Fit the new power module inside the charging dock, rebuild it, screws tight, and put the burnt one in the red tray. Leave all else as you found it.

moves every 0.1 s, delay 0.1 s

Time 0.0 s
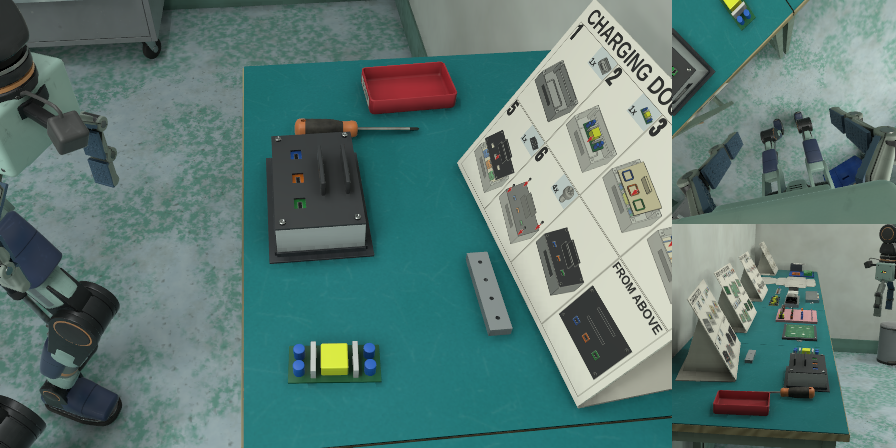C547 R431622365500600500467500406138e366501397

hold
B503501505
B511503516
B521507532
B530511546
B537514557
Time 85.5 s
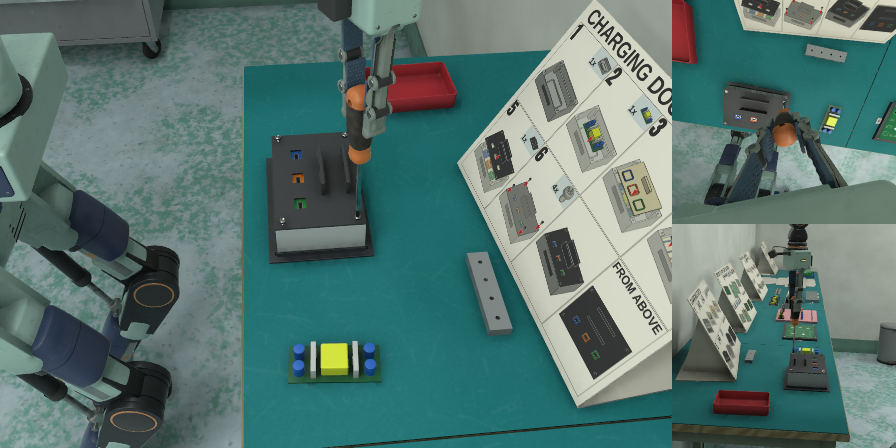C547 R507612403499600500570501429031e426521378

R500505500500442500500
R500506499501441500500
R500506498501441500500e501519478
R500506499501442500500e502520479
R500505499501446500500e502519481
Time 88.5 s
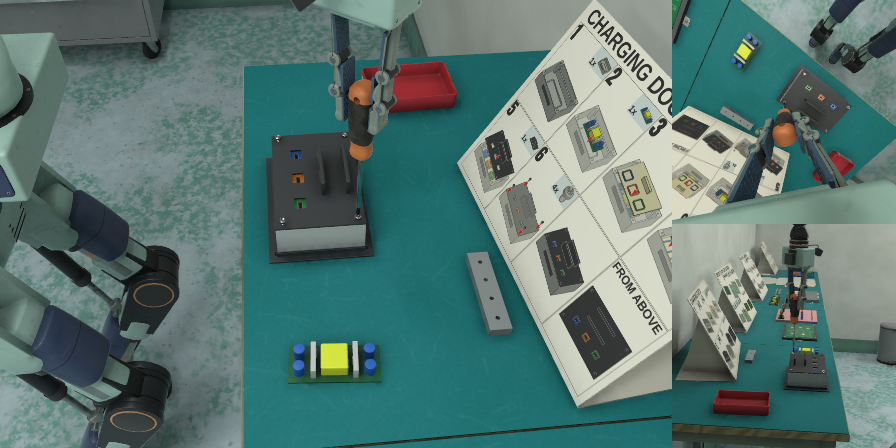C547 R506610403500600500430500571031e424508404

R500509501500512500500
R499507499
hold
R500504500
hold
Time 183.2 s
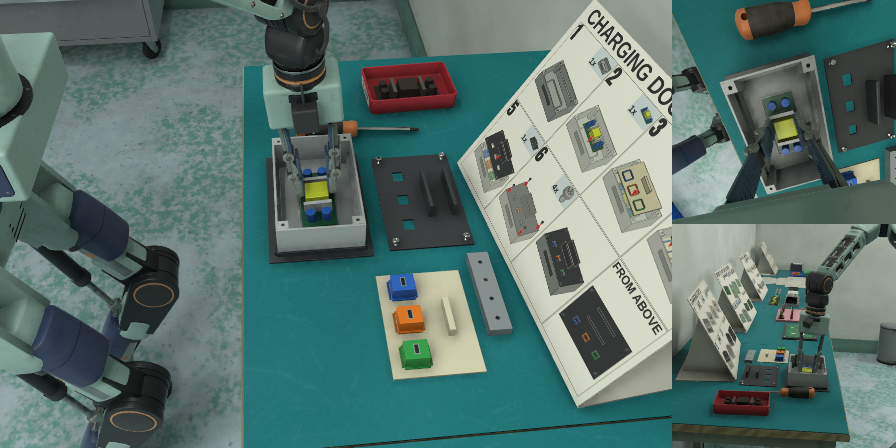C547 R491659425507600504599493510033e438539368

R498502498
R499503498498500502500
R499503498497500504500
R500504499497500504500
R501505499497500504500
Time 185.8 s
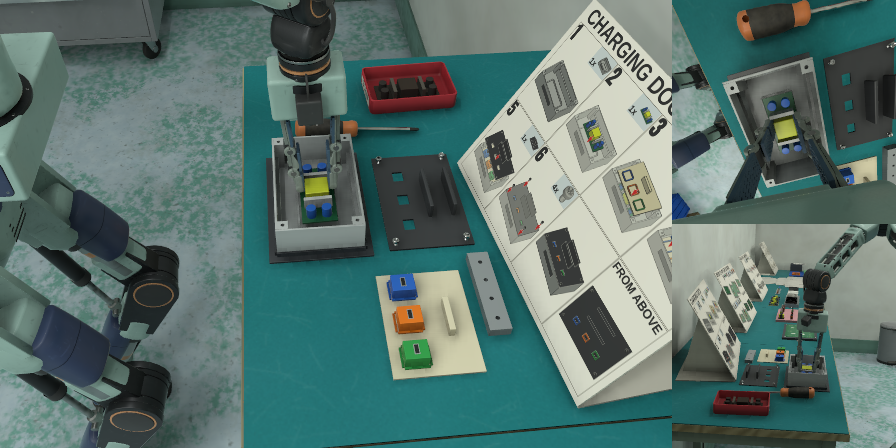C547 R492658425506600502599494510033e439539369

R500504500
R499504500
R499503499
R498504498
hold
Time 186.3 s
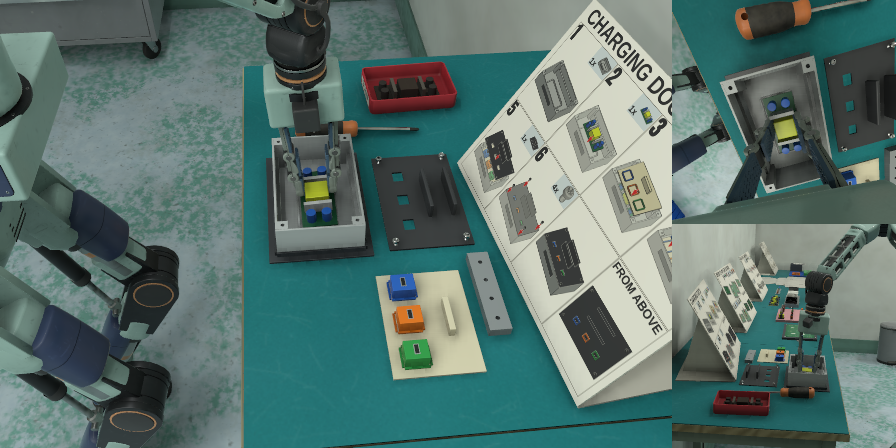C547 R491659425507600503599493510033e438539368

R497504497
R497504497
R499504499499500502500
R500504499499500504500
R500504499499500505500
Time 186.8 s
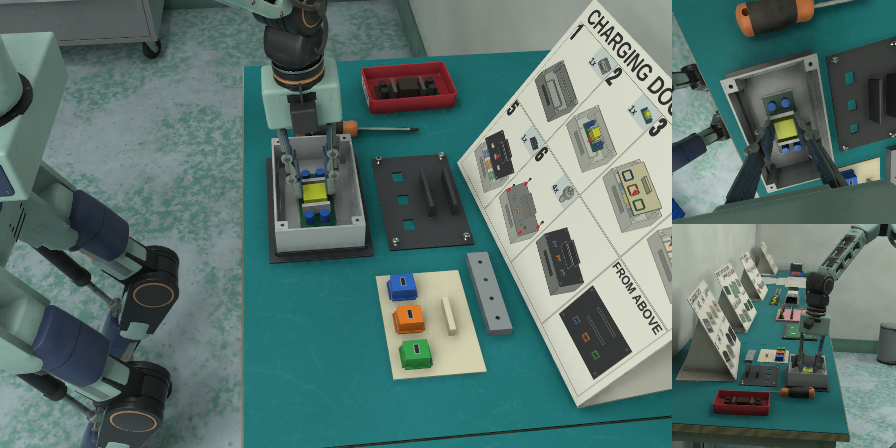C547 R491660425505600501599495511033e440540369

R501504499499500504500
R501504500499500502500
R501504501
hold
hold
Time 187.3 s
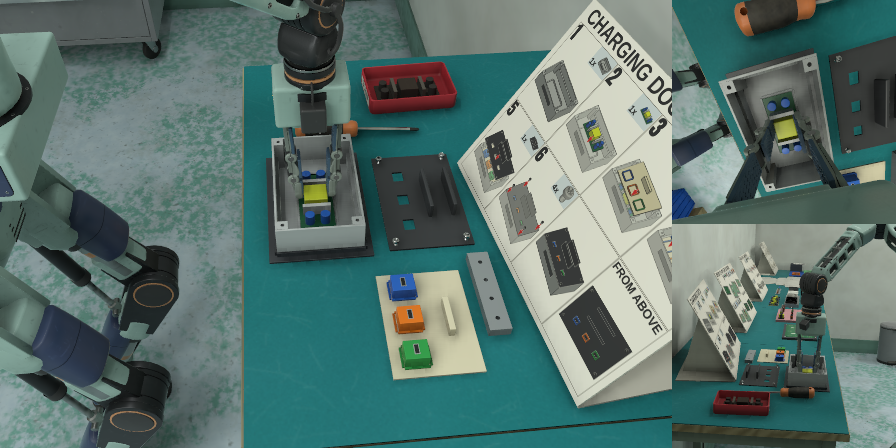C547 R491660425501600500599499511033e442541370

hold
R501502501
R501498501
R500492500
R500487500e495497498
R500488500e495498497
R500492500e497497499
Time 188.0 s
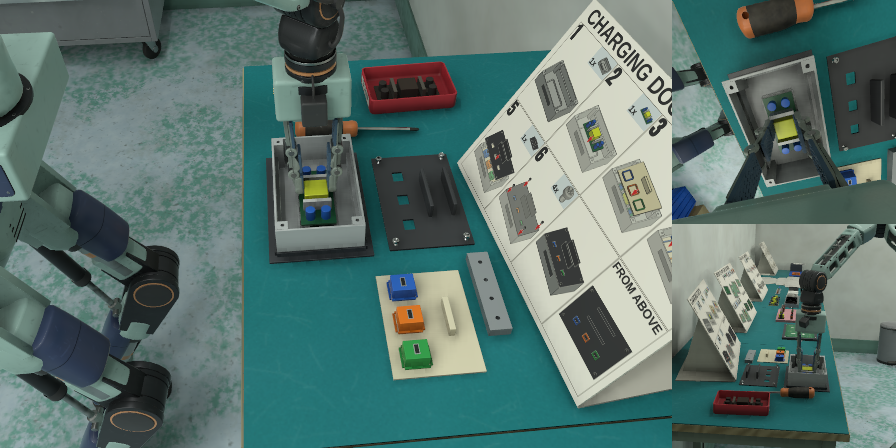C547 R491656425500600500599500511033e440540370

hold
R500498500
hold
hold
hold
R501504501501500498500
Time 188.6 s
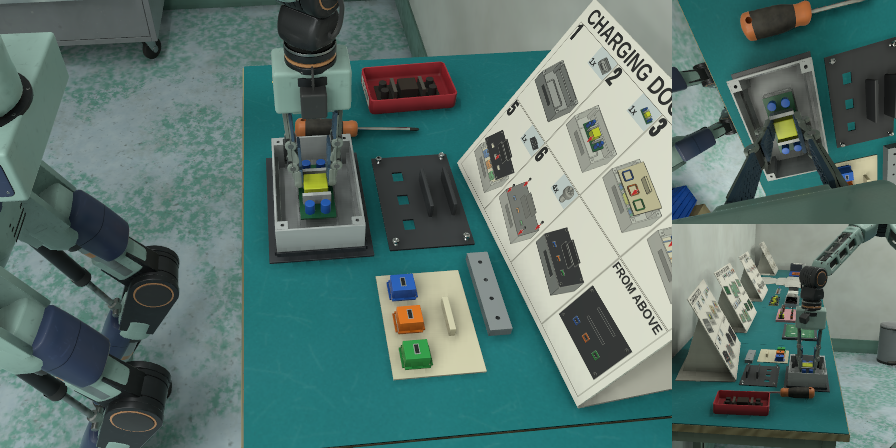C547 R491655425500600500599500511033e440539370

R501508502502500496500
R500509501502500495500
R499508500501500496500
R499506500
R499504500
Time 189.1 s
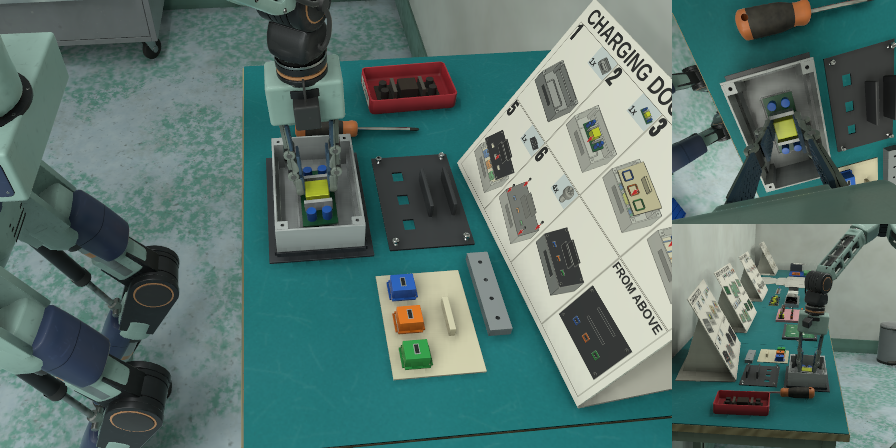C547 R491659425507600502599493511033e439539369

R499504499
hold
R498503498
R497504497
R497504497
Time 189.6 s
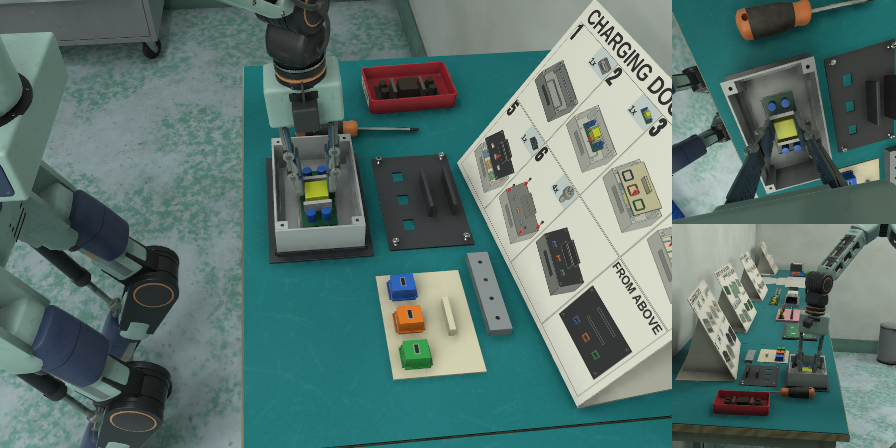C547 R491659425507600503599493510033e438539368

R497504497
R499505498498500502500
R500504499499500504500
R501504499499500505500
R501504500499500504500
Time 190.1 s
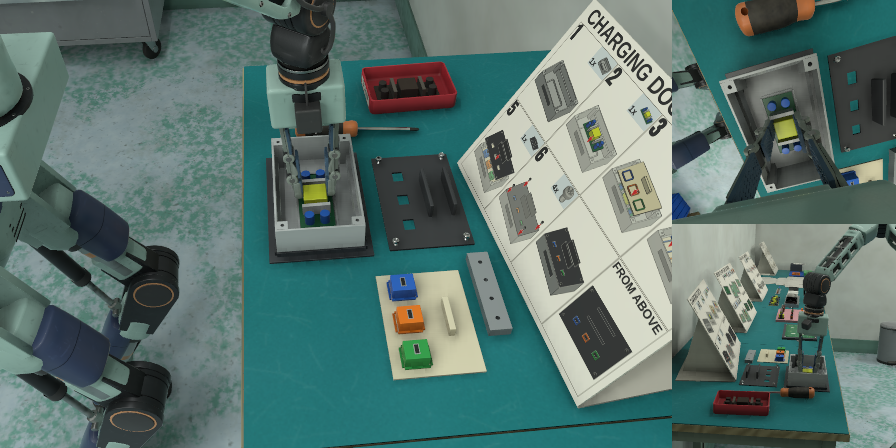C547 R491660425502600501599498511033e441541369

R501504501
R501504501
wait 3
R501502501
R501498501
R500492501
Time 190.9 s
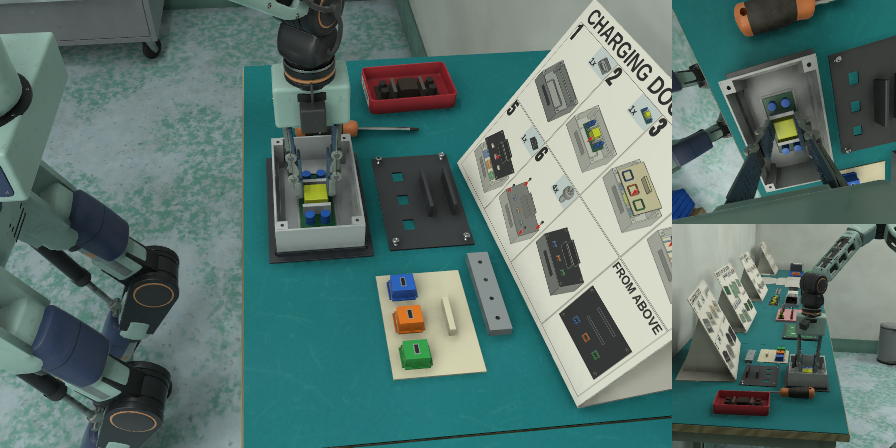C547 R491660425501600501599499511033e442541370

R500487501
R500488500
R500492500
R500496500
hold
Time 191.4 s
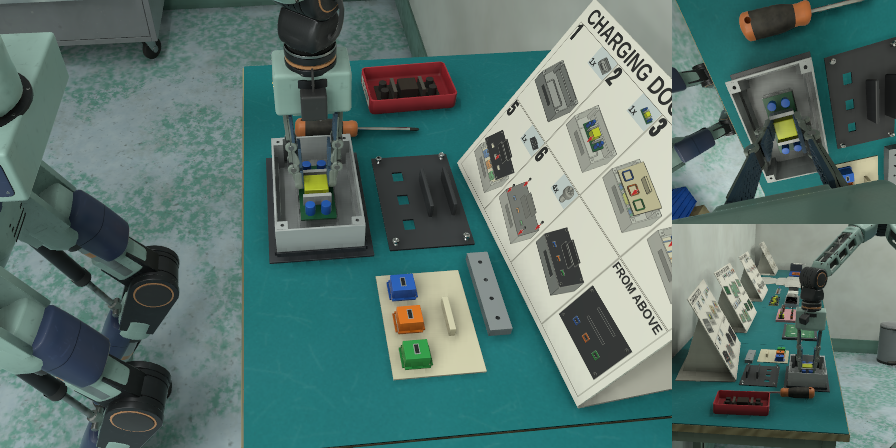C547 R491655425500600500599500511033e440538370

hold
hold
hold
R500503500501500498500
R500506500501500496500e496501495
R499508500501500495500
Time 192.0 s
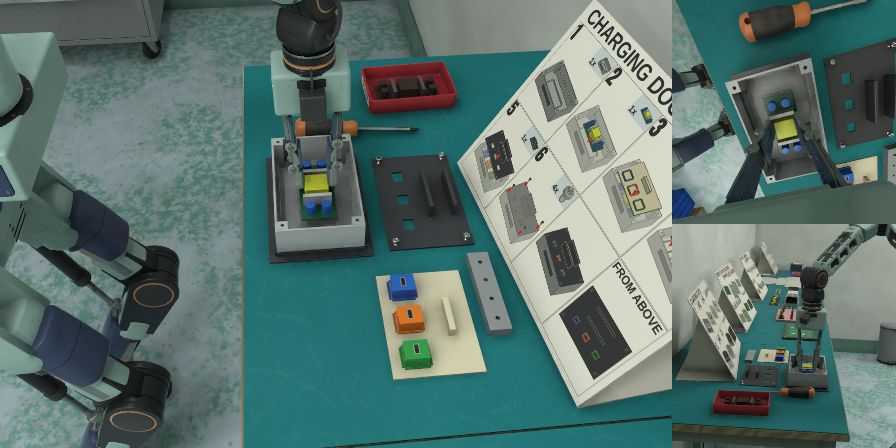C547 R491656425503600501599497511033e439539369

R499508500502500496500
R499506500
R499504500
R499502499
R499502498
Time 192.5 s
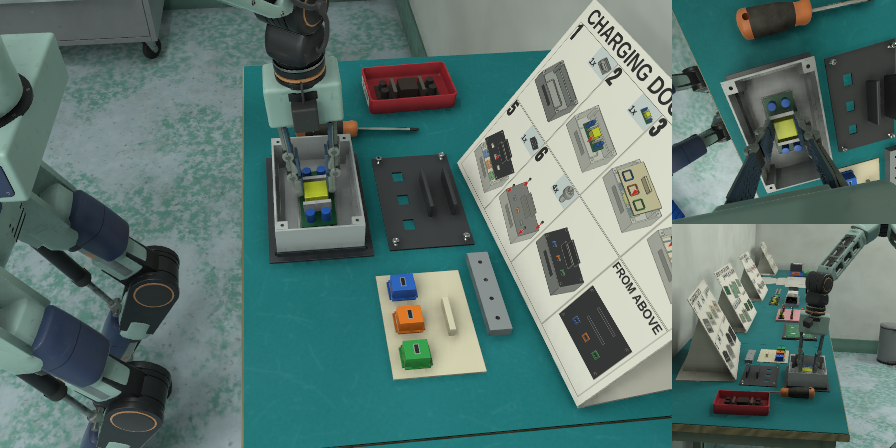C547 R491659425507600503599493510033e438539368

R498502498
R498502498
R499503498498499502500
R501503499497499504500
R501503500498500505500
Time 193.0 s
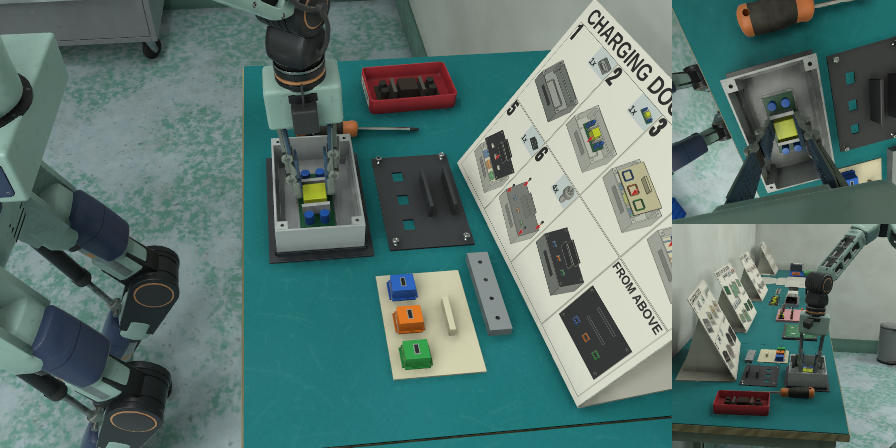C547 R491660425504600501599496511033e440540369

R501502500499500504500
R501502501
R501502501
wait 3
R500500500
hold
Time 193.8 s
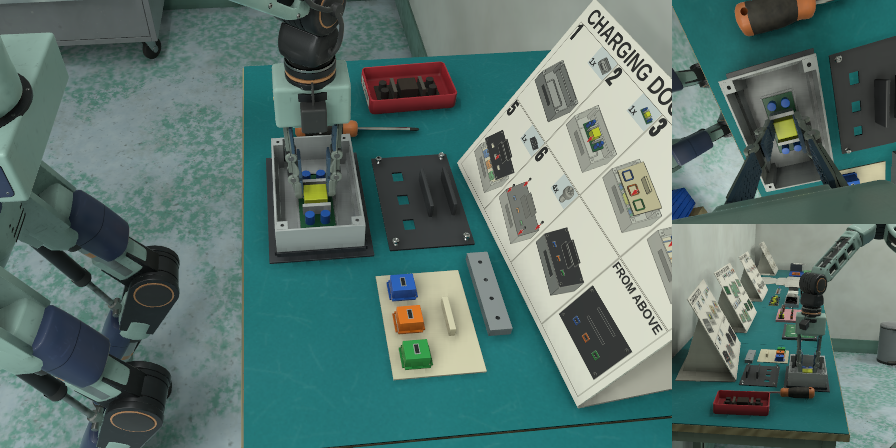C547 R491660425500600500599500511033e441541370

hold
hold
R500500500500500500515
hold
hold
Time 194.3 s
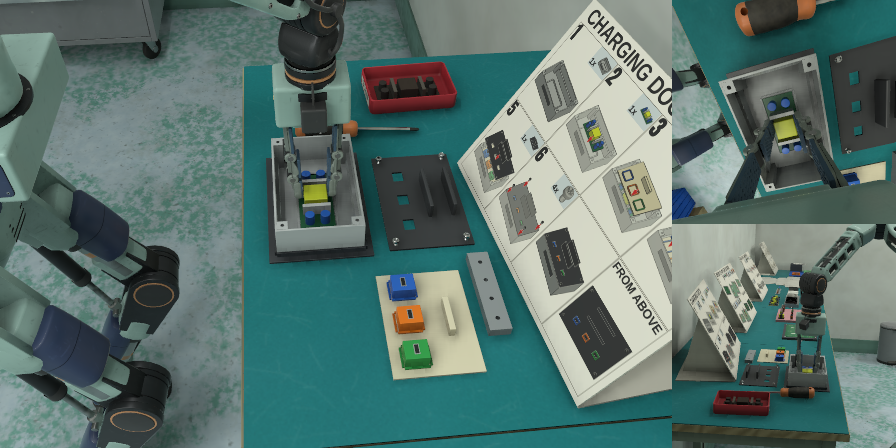C547 R491660425500600500599500511044e441541370

hold
R501495500
R501482501
R503470498
R510467488
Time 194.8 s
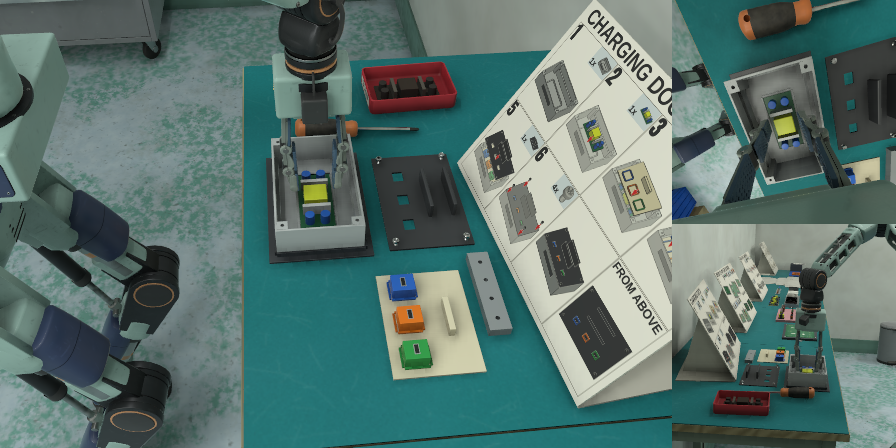C547 R492652425500600500599500511048e438537370

R519473476500500501482e490498491
R529485463e497510487
R536498455e503519487
R539506451e507523488
R539510451e511525491
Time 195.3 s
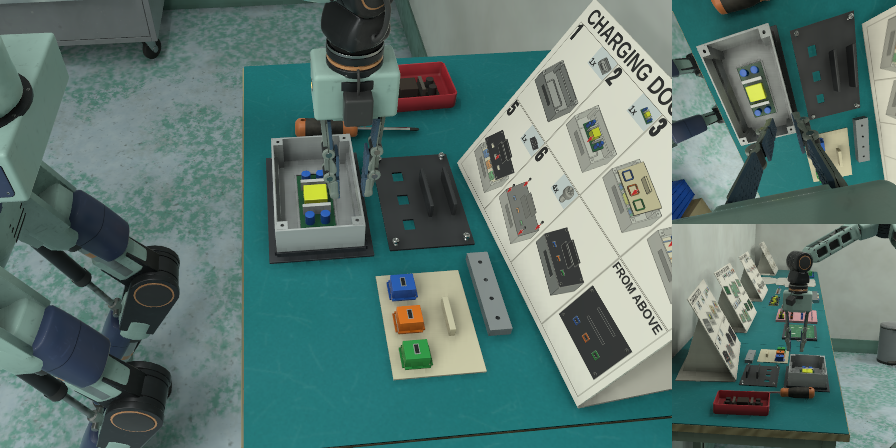C547 R508646405499600501599501511030e437543364

R539513451499500499500e514528493
R539513452e515529496
R539507453e516527500
R536503456
R529501463
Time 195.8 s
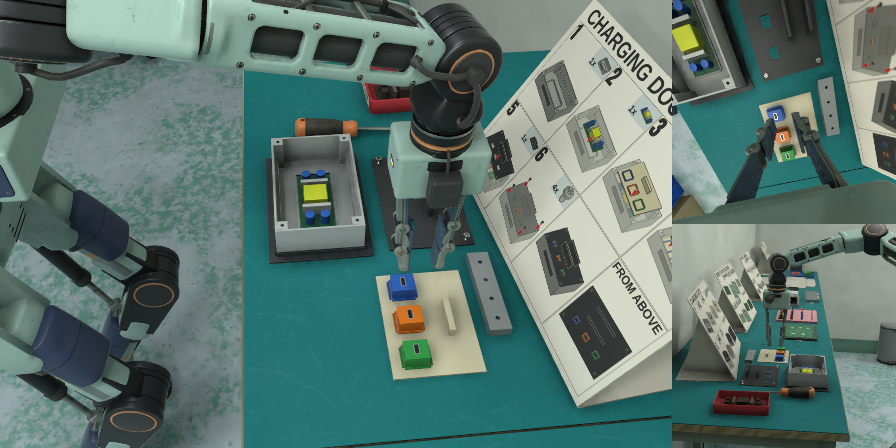C547 R529650379499600501599501511030e446558363

R520501474
R510500488
hold
hold
hold
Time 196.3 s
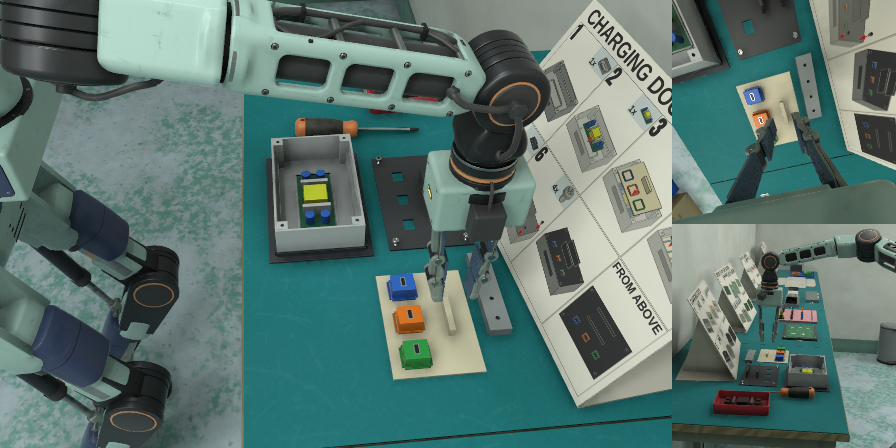C547 R535650372500600500599500511030e449562364

hold
R501509500
R502517499
R502523499
R501524500
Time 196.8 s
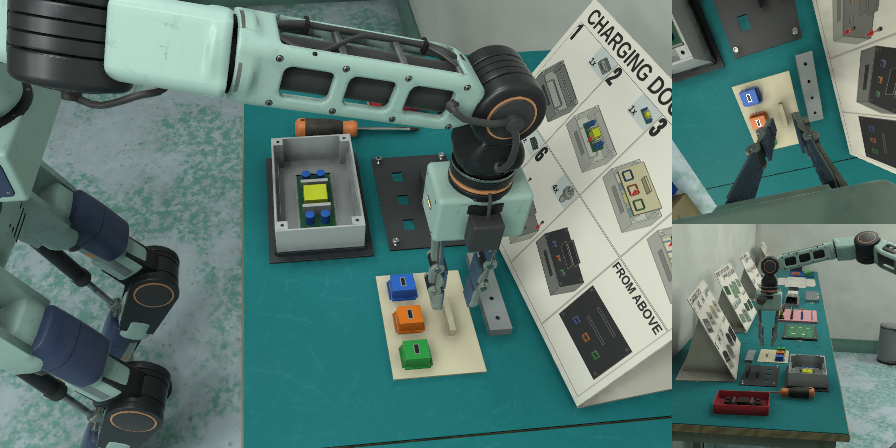C547 R536657372500600500599500511030e450565365

R500521500
R501514500500500500470e502510499
R500506500e500507498
hold
hold
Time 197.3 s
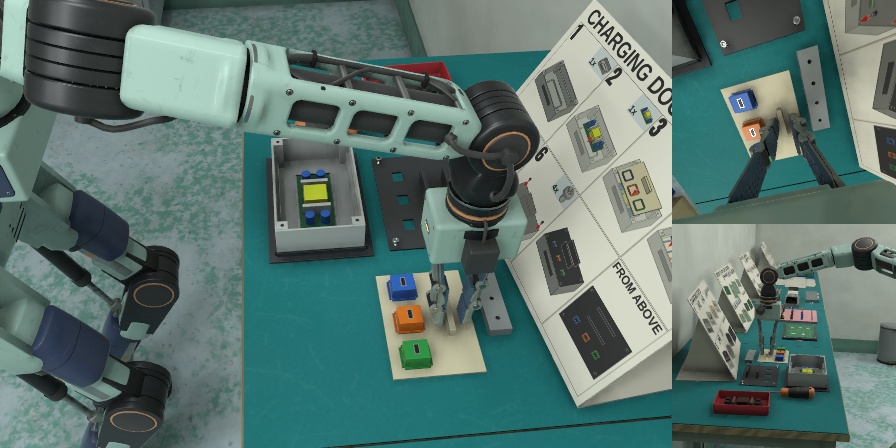C547 R535663372500600500599500511009e451569364

R500500500
hold
hold
hold
R500496500
R500489500
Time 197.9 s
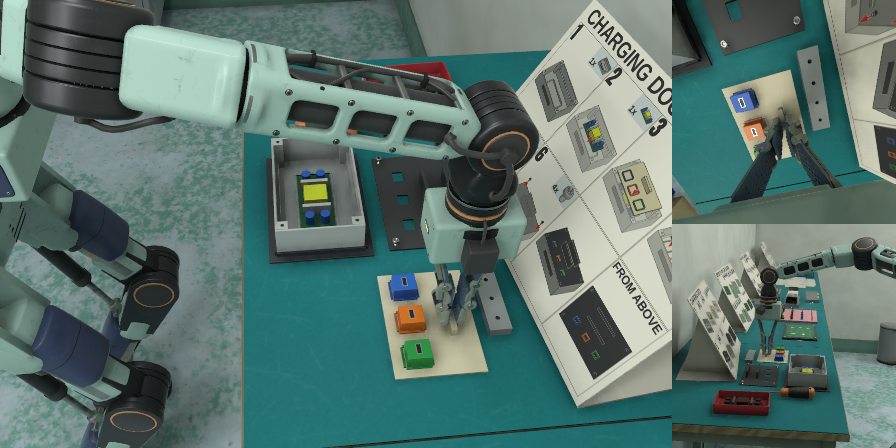C547 R535663372500600500599500511007e451569364

R500475500
R499464502
R492462510
R485467521
R477480533e485475497
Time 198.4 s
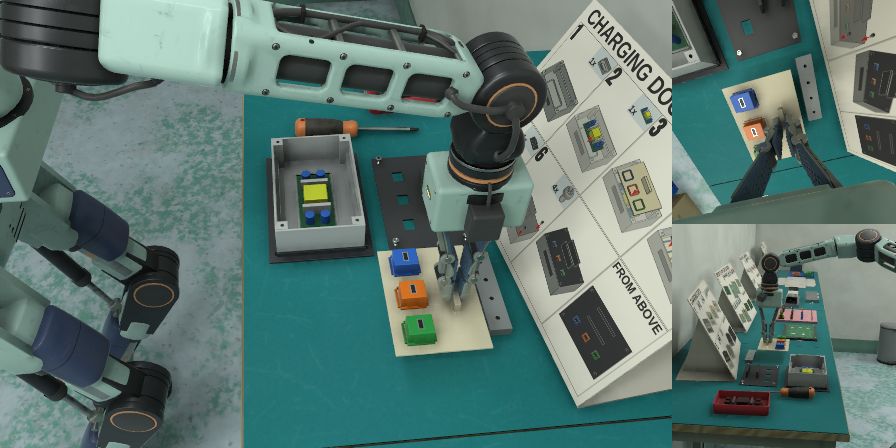C547 R533648375501600500599499511007e446557364

R470493543e485479496
R467502547
R467505546
R466506547
R466504547e495485506
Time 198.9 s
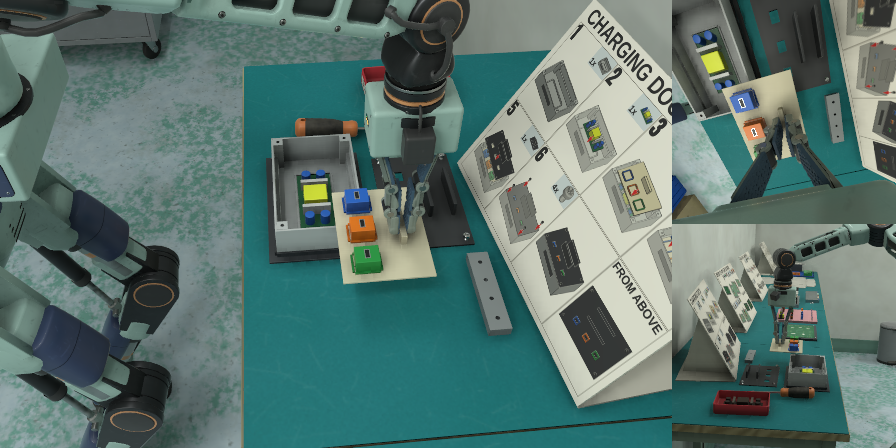C547 R516646399501600499599499511007e440545365

R467502547e497487508
R469500545e499486511
R474500537e500488510
R482500526e501493508
R491500514e501498503
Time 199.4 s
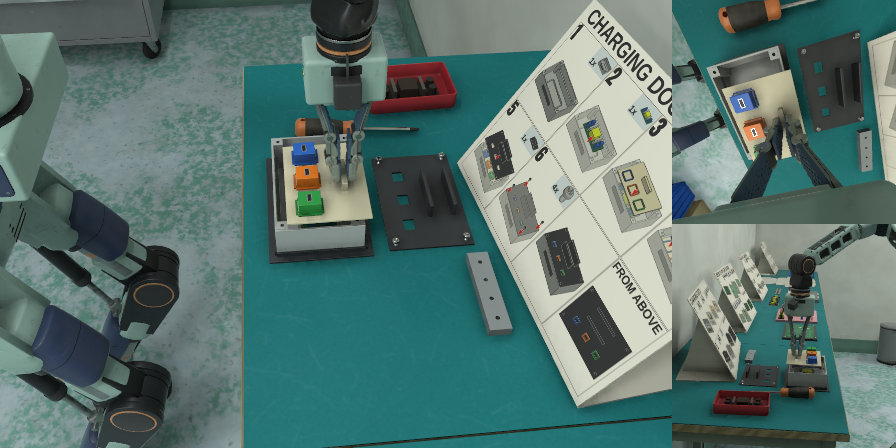C547 R499646421500600499599500511007e439538370

hold
hold
hold
hold
hold
R500501499501501499500
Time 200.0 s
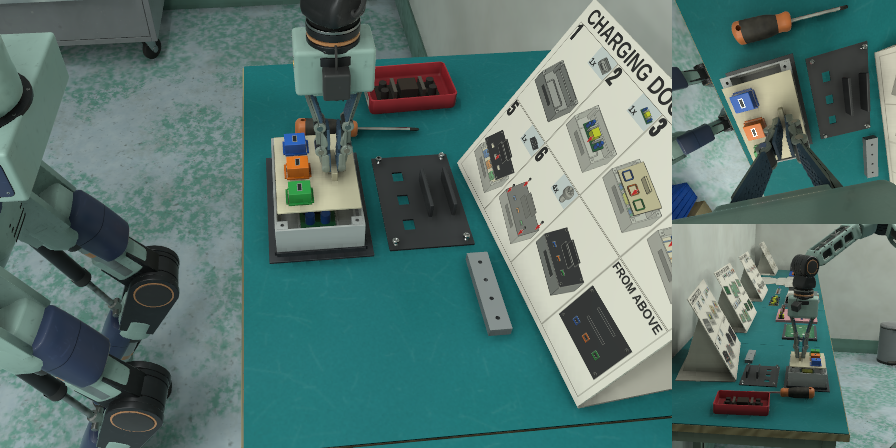C547 R498646423500600500599500511007e439538370

R500502499503501498500
R500502499503500499500
R500503500503499499500
R500504500
R499504500
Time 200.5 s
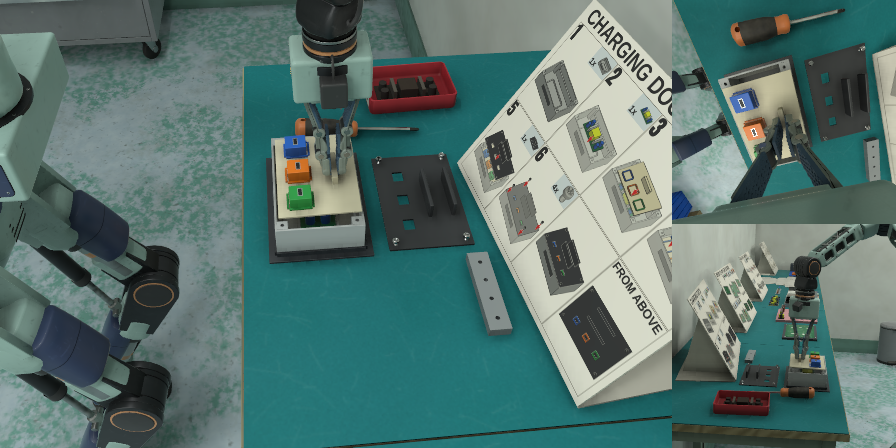C547 R498648423502600505599497511007e437539367

R499503500
R498502500
hold
R499501499
R500501499
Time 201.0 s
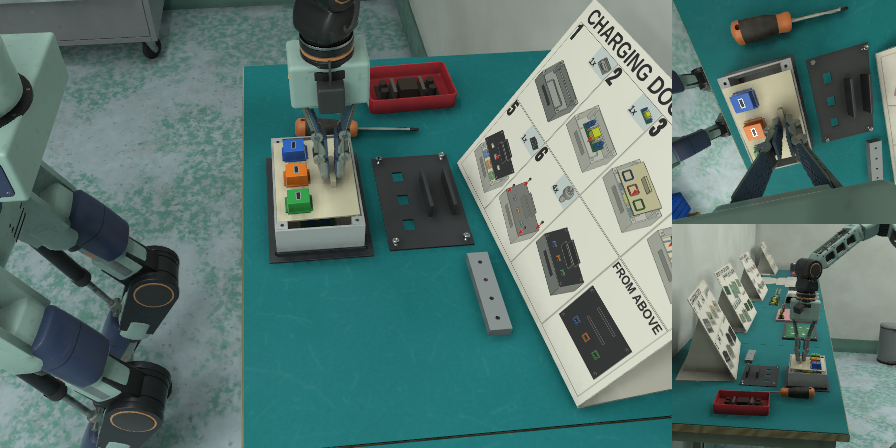C547 R497649423502600505599497511007e437539367

R500502499
R500501499
R501501498
R501501499499500501500
R501502499498501501500
